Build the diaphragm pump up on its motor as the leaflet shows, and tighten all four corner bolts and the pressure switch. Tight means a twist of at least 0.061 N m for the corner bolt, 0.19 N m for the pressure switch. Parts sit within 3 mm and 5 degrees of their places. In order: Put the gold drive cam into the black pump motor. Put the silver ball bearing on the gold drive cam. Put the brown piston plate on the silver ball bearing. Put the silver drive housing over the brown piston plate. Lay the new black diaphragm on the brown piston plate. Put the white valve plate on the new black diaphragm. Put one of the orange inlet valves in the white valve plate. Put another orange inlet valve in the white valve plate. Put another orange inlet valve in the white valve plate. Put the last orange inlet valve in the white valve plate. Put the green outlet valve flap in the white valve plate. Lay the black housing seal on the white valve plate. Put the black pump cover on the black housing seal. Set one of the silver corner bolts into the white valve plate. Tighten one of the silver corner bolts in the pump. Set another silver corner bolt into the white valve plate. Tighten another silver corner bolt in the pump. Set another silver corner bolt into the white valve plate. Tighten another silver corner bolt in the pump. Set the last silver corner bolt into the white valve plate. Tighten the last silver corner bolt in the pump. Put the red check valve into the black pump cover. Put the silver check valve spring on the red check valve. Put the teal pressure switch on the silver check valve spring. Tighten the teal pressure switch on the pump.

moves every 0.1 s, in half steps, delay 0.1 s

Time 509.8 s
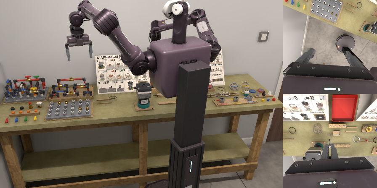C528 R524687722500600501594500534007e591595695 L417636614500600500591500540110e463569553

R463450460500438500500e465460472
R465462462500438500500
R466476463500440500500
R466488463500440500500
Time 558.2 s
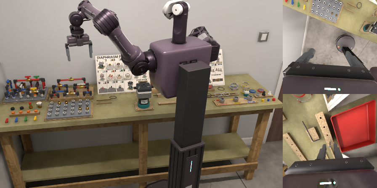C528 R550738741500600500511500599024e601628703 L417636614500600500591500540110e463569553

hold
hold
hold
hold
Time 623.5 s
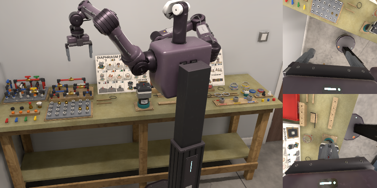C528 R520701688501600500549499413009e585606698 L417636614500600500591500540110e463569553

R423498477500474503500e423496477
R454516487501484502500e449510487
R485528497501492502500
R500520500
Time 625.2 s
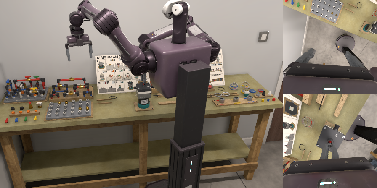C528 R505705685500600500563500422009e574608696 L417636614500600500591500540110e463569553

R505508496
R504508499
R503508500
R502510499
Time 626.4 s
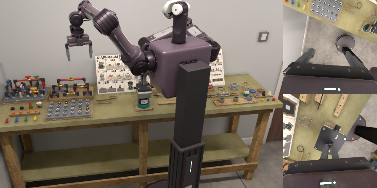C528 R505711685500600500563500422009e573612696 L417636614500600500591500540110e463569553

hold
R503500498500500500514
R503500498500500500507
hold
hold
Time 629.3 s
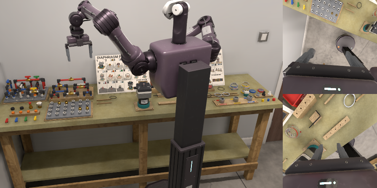C528 R545719693501600500589499454046e610611701 L418637614501600500591499540110e466569554

B493468500
B494474500
hold
hold
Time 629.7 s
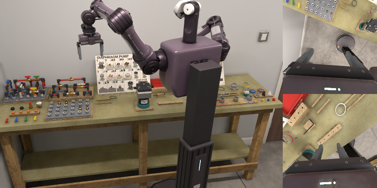C528 R560719696499600500589501454046e621611703 L434634617499600500591501540110e476569556

hold
hold
hold
hold
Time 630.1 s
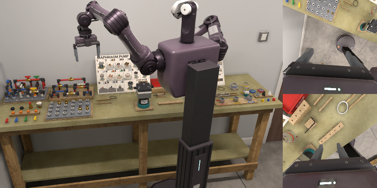C528 R554719695501600500589500454046e619611703 L427637616501600500591499541110e475569556

hold
hold
hold
hold
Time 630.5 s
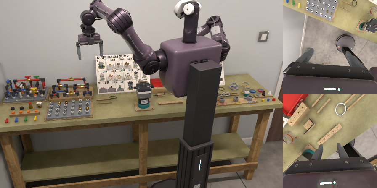C528 R557719696499600500589500454046e620611703 L430635617500600500591500540110e476569556

R522500503500498500500
R555502508500496500500 L503498498
R581506515500494500500e584524490
R600512520500494500500e608546481
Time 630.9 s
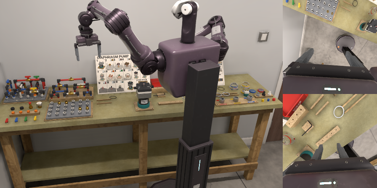C528 R566720698500600500590500457046e631613701 L429636616500600500591500541110e476569556

R604514520500492500500e613550469
R603512518500492500500e606540457
R602512519500492500500
R602510519502492499500
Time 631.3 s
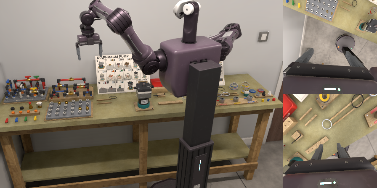C528 R590723702499600499593501462046e656622691 L430635617500600500591500540110e475569556

R603508521502492499500e582532433
R606508521500492500500e577534427
R606510521500492500500
R601510522502492499500 L503498498
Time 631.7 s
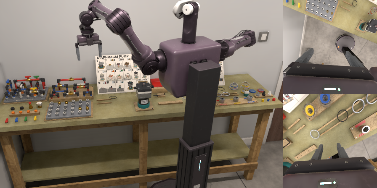C528 R612725707499600500595501468046e673628674 L430635616500600500591500541110e475569556

R601510522502492499500
R601510522500492500500
R602510519499492498500
R603512518502490499500
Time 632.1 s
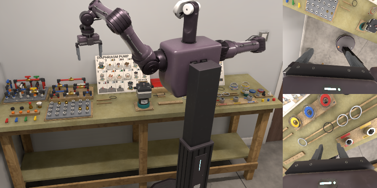C528 R635727712499600499596500474046e681632660 L430636616500600500591500540110e475569556

R603512518502490499500
R603512518502492499500
R602510519500492500500
R602506519500492500500e503508488
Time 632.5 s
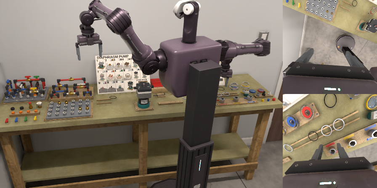C528 R658730716499600500598501480046e684633653 L430635616500600500591500540110e475569556

R602506519502492499500
R602506519502492499500
R603508518500492497500
R600510520502492499500
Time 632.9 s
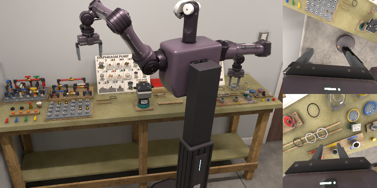C528 R681732720500600500599500486046e684633653 L430635616500600500591500540110e475569556

R600512520502492499500
R599514519502492499500
R582524514500494500500
R561536510500496500500
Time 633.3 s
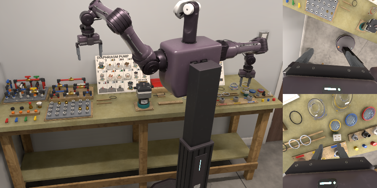C528 R702737724499600500600501492046e680632663 L430635617500600500591500540110e475569556

R532540505
R507536499
R496522495500500497500
hold
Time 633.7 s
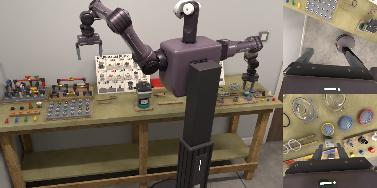C528 R706744725500600500600500493046e676633669 L430635617500600500591500540110e475569556

hold
hold
hold
hold
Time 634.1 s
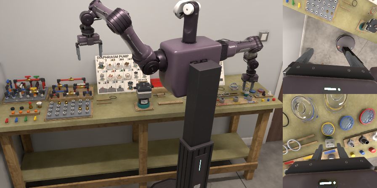C528 R706744725500600500600500493046e676633669 L430635616500600500591500540110e475569556

hold
R498498497
hold
hold
hold
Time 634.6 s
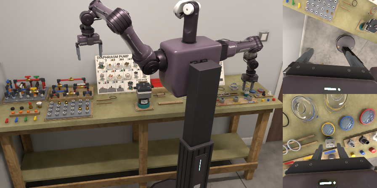C528 R706745725500600500600500493046e677633669 L430635616500600500591500540110e475569556

R499498498
R499502498501502502500
R499504498
R500506500
R498506501
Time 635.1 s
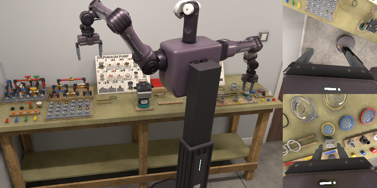C528 R706746726499600500600501492046e676634670 L430635617500600500591500540110e475569556

R499506498
R499506498
R499508498
R499508496
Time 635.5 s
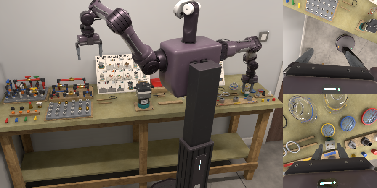C528 R706748726499600500600501492046e675635671 L430635617500600500591500540110e475569556

R499508496e497510500
R498506497e498512501
R500506497
R499506498
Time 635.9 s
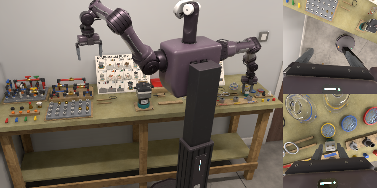C528 R706750726499600500600501492046e675636671 L430635617500600500591500540110e475569556

hold
hold
hold
R499496498502500499460
R499498498502500499460
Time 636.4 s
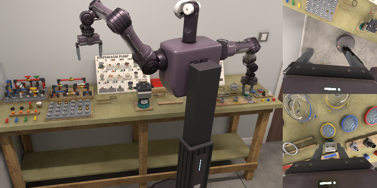C528 R706751726499600500600501492046e675636671 L430635617500600500591500540110e475569556

R499498498500500500460
hold
R498498497500500500463
hold
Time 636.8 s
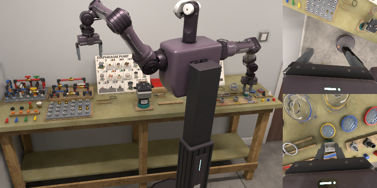C528 R706751726500600500600500492033e675636671 L430635617500600500591500540110e475569556

R499494496
R500472497
R498446497
R488420494
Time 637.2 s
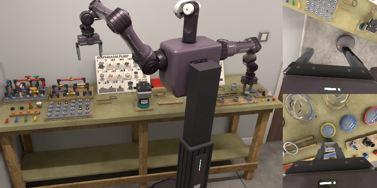C528 R706747726500600501600500492033e677634668 L430635617500600500591500540110e475569556

R471406492
R443416486498498501500
R418436480
R405458476499496498500
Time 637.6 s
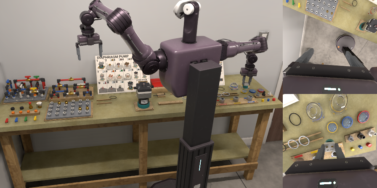C528 R697729724500600501600500493033e683630656 L430635616500600500591500540110e475569556

R397474472e510504467
R394484472498496501500e506506475
R393486474e503502490
R393484474501498502500e502502499
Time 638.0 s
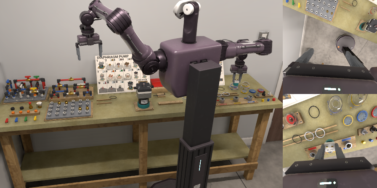C528 R675724719501600500600500496033e685631650 L430636617500600500591500540110e475569556

R393480474500496500500e498502507
R391478474498496501500
R388480474498496501500
R391482474
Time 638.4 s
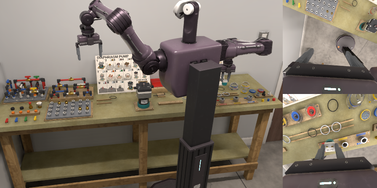C528 R651719714500600500600500499033e684631653 L430635616500600500591500540110e475569556

R395482476500496500500
R397482476
R397482476500496503500
R395482476
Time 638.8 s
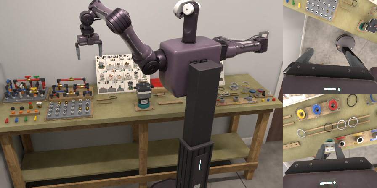C528 R627716709501600500600499501033e679630664 L430636616500600500591500540110e475569556

R395482476500496500500
R395482476e443492580 Le498500504
R393480477500498500500e433482580
R392480476498496501500e425468579
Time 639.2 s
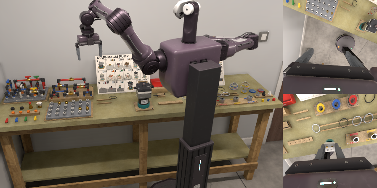C528 R603712705500600501600500504033e667628681 L430636616500600500591500540110e475569556

R392482473498496501500e414456575
R396480475500496500500e402442567
R399480475e395436554
R399480475501496502500e390432541
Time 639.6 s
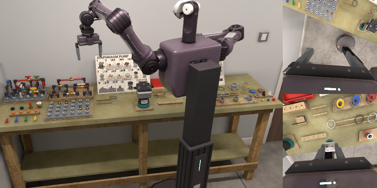C528 R579708700501600500600499507033e646616696 L430636616500600500591500540110e475569556

R397480476e388442529
R396482478498496501500e388466522
R396484478498496501500e390482515
R396484478
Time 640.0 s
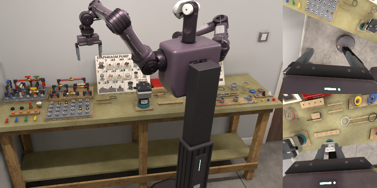C528 R556704695501600500600499509033e621607702 L429636616500600500591500540110e476569556

R396484478501496502500
R399482475
R399478472500496500500e398482481
R399478475e398472468
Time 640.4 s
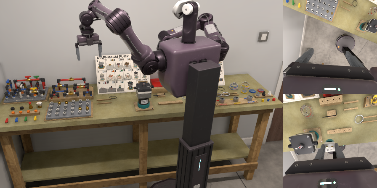C528 R532701691501600500599499511033e598605700 L429636616500600500591500540110e476569556

R400480480501496502500e402482463
R406488480e413500464
R420498482e423510467
R451516490500498503500
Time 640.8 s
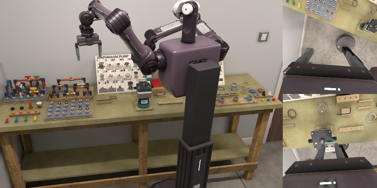C528 R510698686501600500599499514033e578603692 L429636616500600500591500540110e476569556

R482528496
R500520500
R506506501500500500500
hold
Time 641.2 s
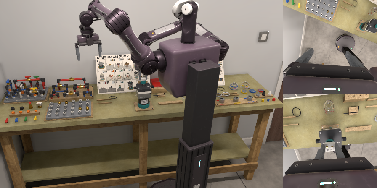C528 R505702686500600500599500515033e575606692 L430636616500600500591500540110e476569556

hold
hold
R503498498
R506500498
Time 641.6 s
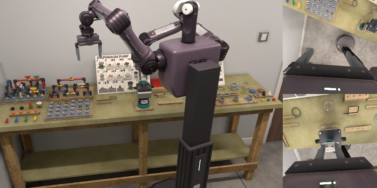C528 R505702685500600500599500515033e575606692 L429636616500600500591500540110e476569556

R508502497
R508506497
R503508498
R502508499
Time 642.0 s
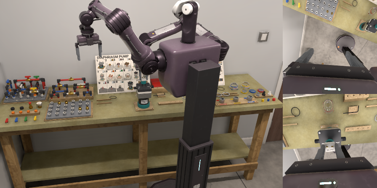C528 R506703685500600500599500515033e575607692 L430636616500600500591500540110e476569556

R503508498
R503510498
R504510499
R504508499
